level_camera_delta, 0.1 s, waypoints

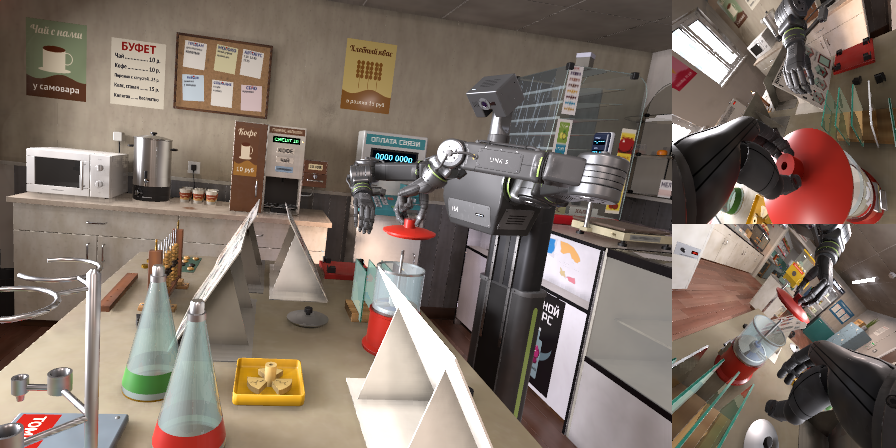R 116 236 1332, 0 98 -22, 14 -21 -97, 30, tips 13 18 104, 18 61 106, 4 60 105, -10 61 102, -23 62 92. L 205 162 1117, 0 100 0, 82 0 -58, 21, tips 12 -20 104, 20 -52 105, 4 -54 106, -9 -36 47, -18 -35 43. Base. Camera 508, 2 17 99, 99 -11 0

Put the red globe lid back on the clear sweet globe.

R500499500499500501501t500500501i500500500m500500500r500500500l500500500 L494532510500502501485t501479494i498509497m500511495r501501500l501501500 B500500500
